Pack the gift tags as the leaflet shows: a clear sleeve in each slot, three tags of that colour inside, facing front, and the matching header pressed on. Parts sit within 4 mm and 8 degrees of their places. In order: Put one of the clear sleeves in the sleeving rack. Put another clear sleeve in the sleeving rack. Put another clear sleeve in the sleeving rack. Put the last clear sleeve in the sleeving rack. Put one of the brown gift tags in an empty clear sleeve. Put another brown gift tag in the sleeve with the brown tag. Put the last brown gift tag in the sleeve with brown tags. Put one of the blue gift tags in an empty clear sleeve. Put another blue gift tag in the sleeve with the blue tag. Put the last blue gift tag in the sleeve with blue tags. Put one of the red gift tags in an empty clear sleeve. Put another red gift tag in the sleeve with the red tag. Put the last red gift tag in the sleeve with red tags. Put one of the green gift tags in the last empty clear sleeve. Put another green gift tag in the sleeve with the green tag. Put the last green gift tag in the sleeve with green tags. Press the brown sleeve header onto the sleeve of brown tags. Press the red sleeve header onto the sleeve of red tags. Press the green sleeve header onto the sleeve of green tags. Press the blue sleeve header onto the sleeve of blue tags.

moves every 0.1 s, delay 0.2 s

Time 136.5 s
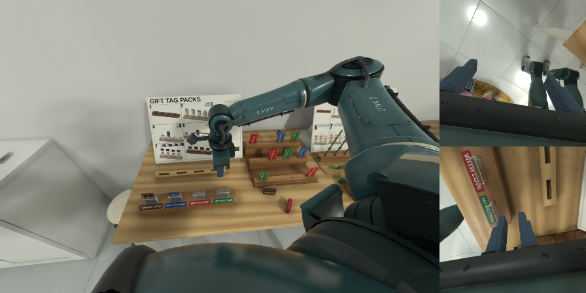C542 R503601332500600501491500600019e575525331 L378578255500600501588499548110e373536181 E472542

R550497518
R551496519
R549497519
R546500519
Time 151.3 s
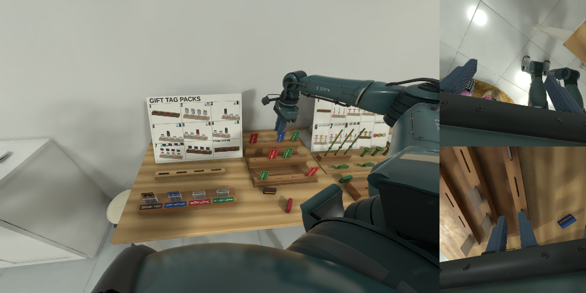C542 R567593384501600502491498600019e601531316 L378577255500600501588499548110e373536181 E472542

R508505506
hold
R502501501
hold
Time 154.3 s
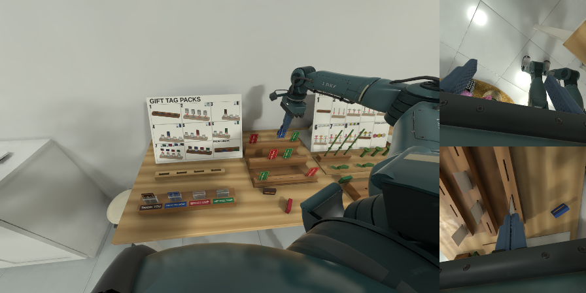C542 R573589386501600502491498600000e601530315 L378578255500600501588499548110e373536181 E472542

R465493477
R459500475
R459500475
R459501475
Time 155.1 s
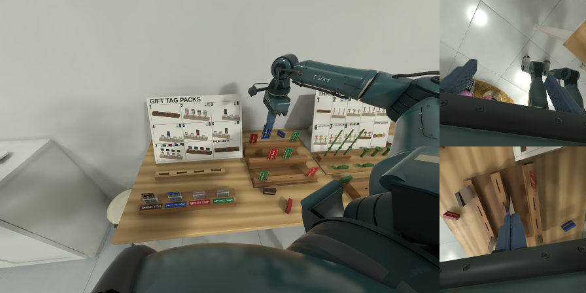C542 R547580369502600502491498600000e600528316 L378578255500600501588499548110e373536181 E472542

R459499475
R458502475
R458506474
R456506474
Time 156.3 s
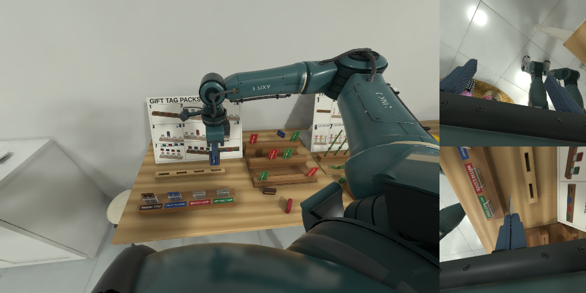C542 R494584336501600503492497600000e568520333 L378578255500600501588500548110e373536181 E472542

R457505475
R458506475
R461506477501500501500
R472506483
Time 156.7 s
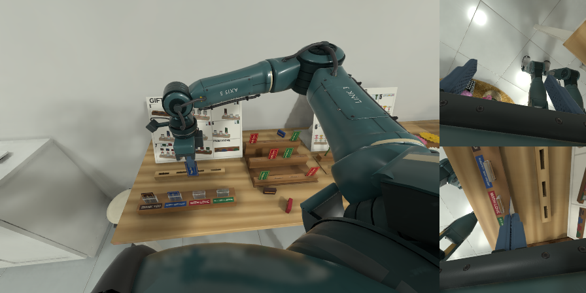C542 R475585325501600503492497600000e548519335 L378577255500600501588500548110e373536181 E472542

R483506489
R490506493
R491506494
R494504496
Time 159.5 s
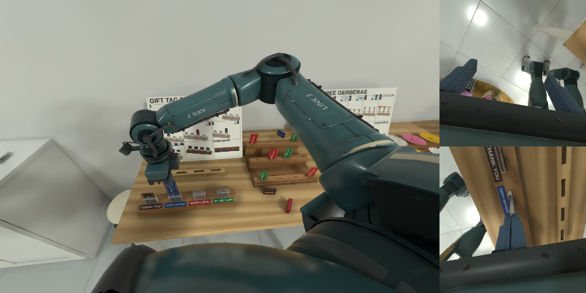C542 R461596316501600504492496600000e531523334 L378578255500600501588499548110e373536181 E472542

hold
hold
hold
R500504500
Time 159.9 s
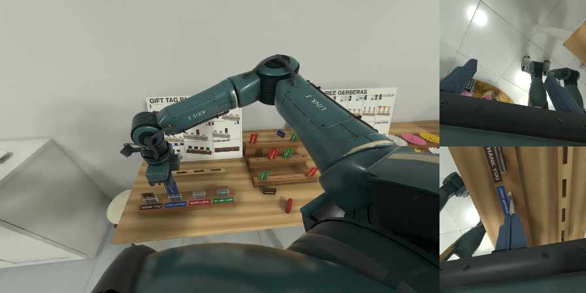C542 R461597316501600504492496600000e531524334 L378578255500600501588499548110e373536181 E472542

R500509500
R500512500
R500512500
R500511500
R500511500
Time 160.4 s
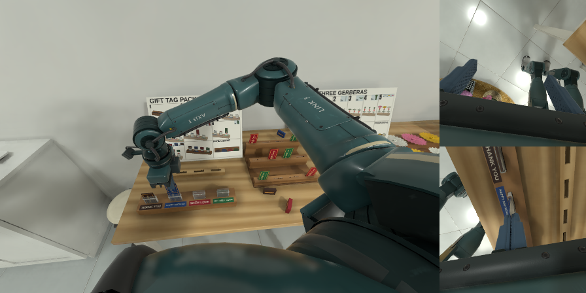C542 R461600316501600504492496600000e530525334 L378578255500600501588499548110e373536181 E472542

R500512501
R500511501
R500507500
hold
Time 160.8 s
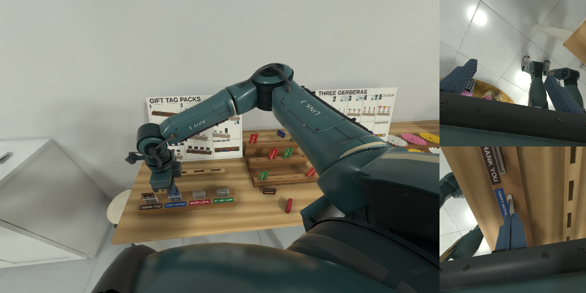C542 R461604316501600504492496600000e530528335 L378578255500600501588499548110e373536181 E472542

hold
hold
R500500500500499500515
hold
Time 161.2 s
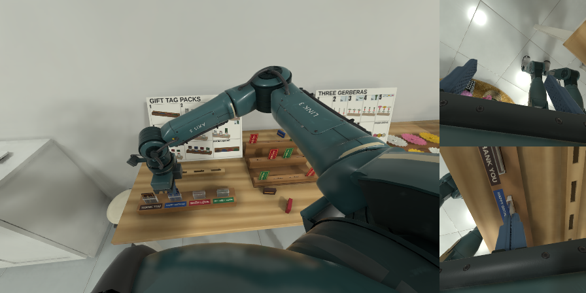C542 R461606316501600504492496600000e529529335 L378578255500600501588499548110e373536181 E472542

R500500500500500500500
hold
hold
hold
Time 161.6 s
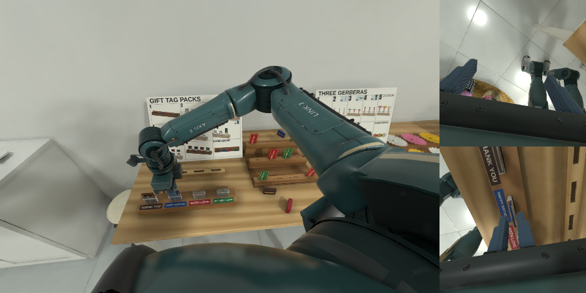C542 R461606316501600504491496600015e529529335 L378578255500600501588499548110e373536181 E472542

hold
hold
R500493500
R500488499
R500490499
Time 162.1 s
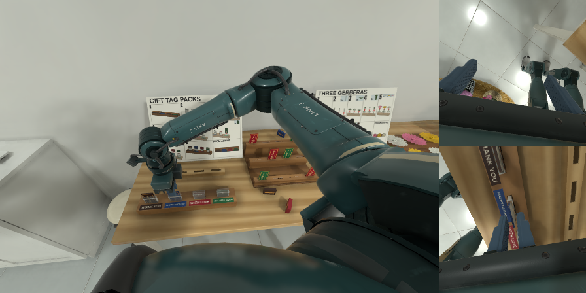C542 R461606316501600504491496600015e529529335 L378578255500600501588499548110e373536181 E472542

hold
hold
hold
R513498507500500500504
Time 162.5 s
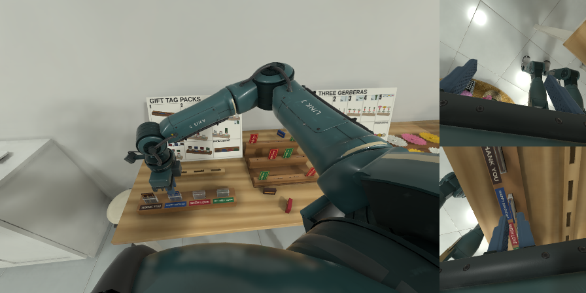C542 R461603316501600504491496600015e530527334 L378578255500600501588499548110e373536181 E472542

R527496513
R540495520
R546496523e549494503
R549497525499500499500e553495500
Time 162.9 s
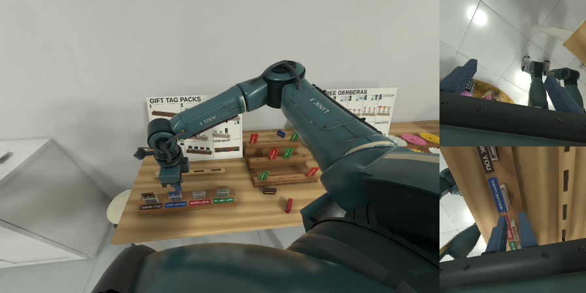C542 R468602320500600504491496600019e536527336 L378578255500600501588499548110e373536181 E472542

R549498524e553498496
R549498524e553499492
R549499523 Le500498500
R549498523499500500500
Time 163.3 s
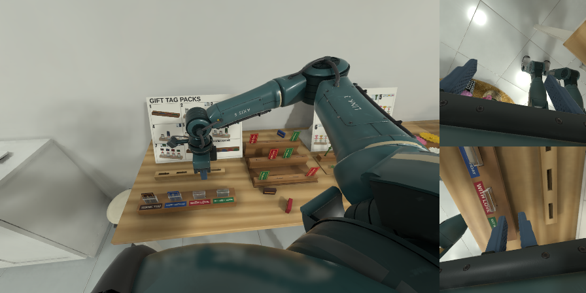C542 R489600330501600503491497600019e558524336 L378577255500600501588499548110e373536181 E472542

R551498524
R551498524
R551498523
R550499523
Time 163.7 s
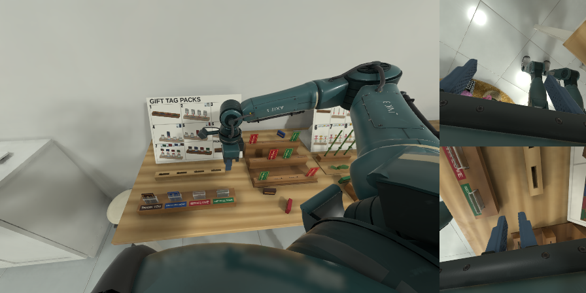C542 R510600340500600502491498600019e579526330 L378578255500600501588499548110e373536181 E472542

R550499525
R545499523
R540499519499500499500
R537499517
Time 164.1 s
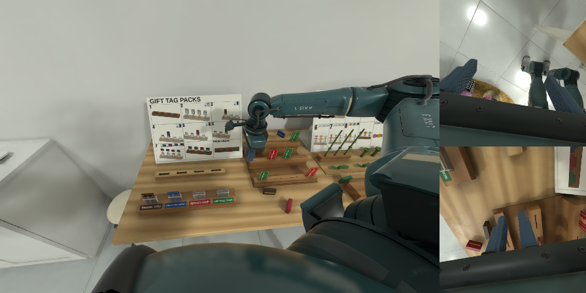C542 R531600350500600502491498600019e597530319 L378578255500600501588499548110e373536181 E472542

R536499517
R536499518
R535499518
R526501513
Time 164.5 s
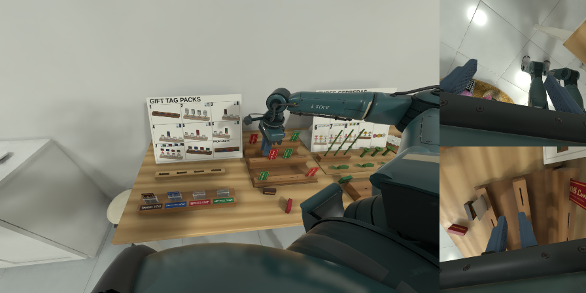C542 R545599356501600501491499600019e605532312 L378578255500600501588499548110e373536181 E472542

R516503507
R511504505
R510504505
R506503503
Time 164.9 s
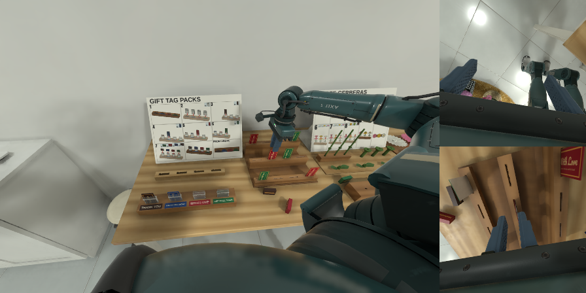C542 R557600362501600501491499600019e608534308 L378578255500600501588499548110e373536181 E472542

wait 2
R500500500
R500501500
R500505500
R500510500
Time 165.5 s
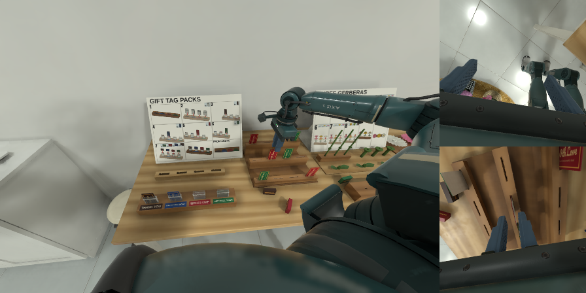C542 R559601363501600501491499600019e609534307 L378578255500600501588499548110e373536181 E472542

R500513500
R500513500
R500508500
hold
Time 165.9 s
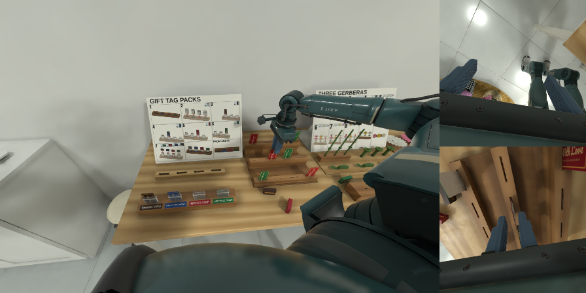C542 R559604363501600501491499600019e608535308 L378578255500600501588499548110e373536181 E472542

R500500500
hold
R500500500500500500481
hold
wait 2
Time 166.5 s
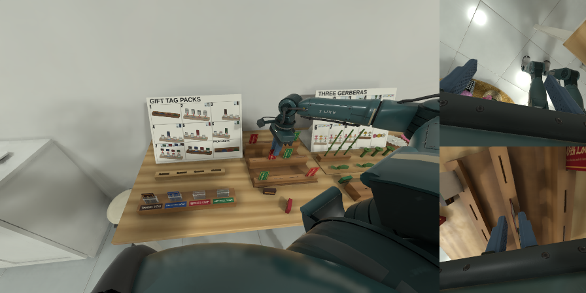C542 R559606363501600501491499600018e608535308 L378578255500600501588499548110e373536181 E472542

hold
hold
R500495500
R500489500
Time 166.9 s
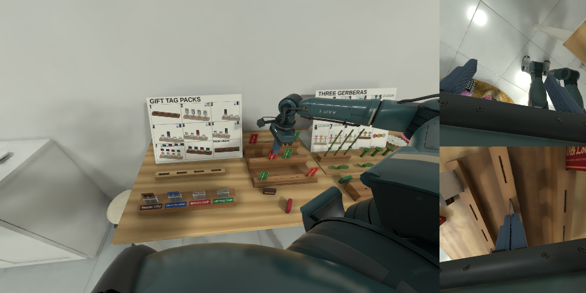C542 R559606363501600501491499600000e608535308 L378578255500600501588499548110e373536181 E472542

R500486500
R499485500
R497477498
R494467495
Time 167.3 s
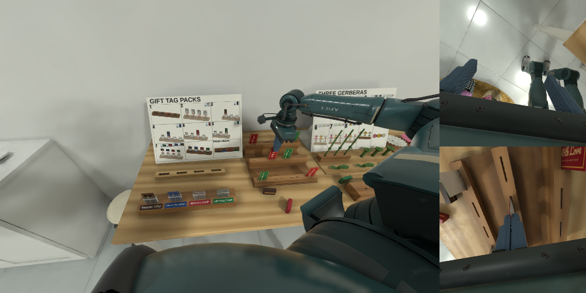C542 R559602363501600501491499600000e609535308 L378578255500600501588499548110e373536181 E472542

R492462494
R489465493500500500500
R478479487
R464493480e490492510
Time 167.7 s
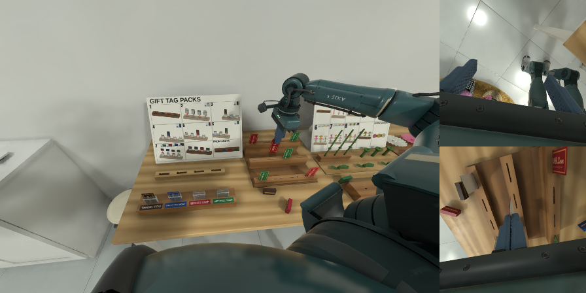C542 R556588361501600502491498600000e609534307 L378578255500600501588499548110e373536181 E472542

R458501476e487489514
R457500475
R457500475
R456500475
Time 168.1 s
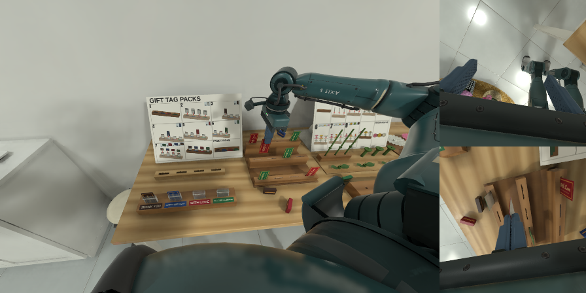C542 R542584353501600502491498600000e606530311 L378577255500600501588499548110e373536181 E472542

R457501476
R460503477
R462504478499500500500e471489519
R462504478e468489519
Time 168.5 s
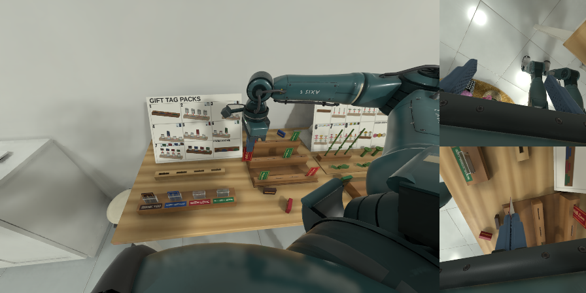C542 R524585343501600502491498600000e596526319 L378577255500600501588499548110e373536181 E472542

R461504477499500501500e466490518
R461505476499500501500
R460505477
R460504478499500500500
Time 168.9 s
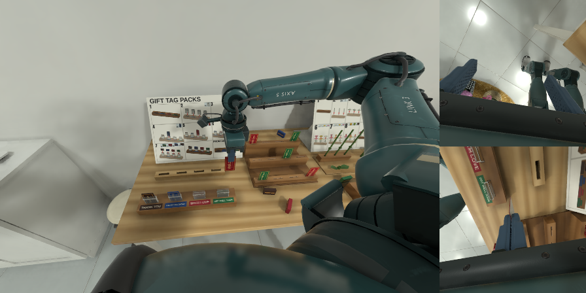C542 R507587333501600501491499600000e583522327 L378578255500600501588499548110e373536181 E472542

R460504477
R462504478e458495508
R472506484
R483507491
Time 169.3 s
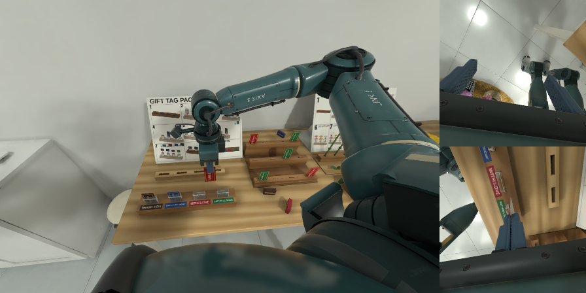C542 R490589323502600500491500600000e565520333 L378578255500600501588500548110e373536181 E472542

R489508495
R491509496
R494506497
hold
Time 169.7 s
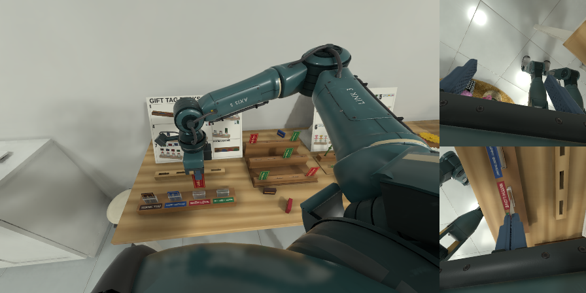C542 R483592319502600500491500600000e554519335 L378578255500600501588499548110e373536181 E472542

hold
hold
hold
R500501500
R500503500
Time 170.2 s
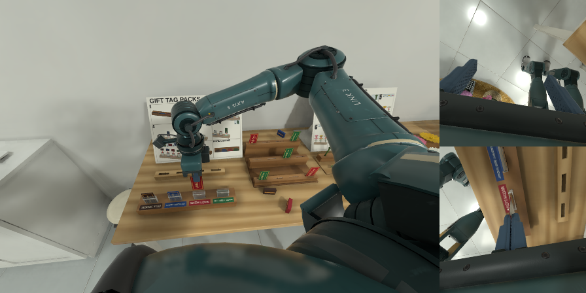C542 R482593319501600500491500600000e552520335 L378578255500600501588499548110e373536181 E472542

R500504500
R500504500
hold
hold
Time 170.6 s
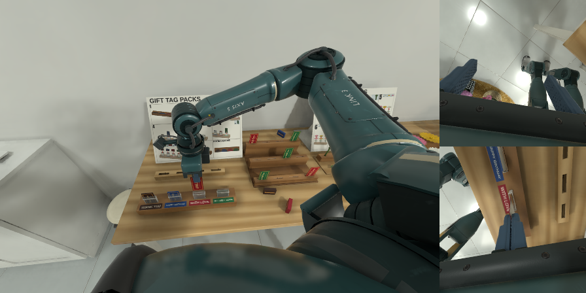C542 R482594319501600500491500600000e552521335 L378578255500600501588499548110e373536181 E472542

hold
R500500500
R500501500
R500503500
R500504500
R499504500
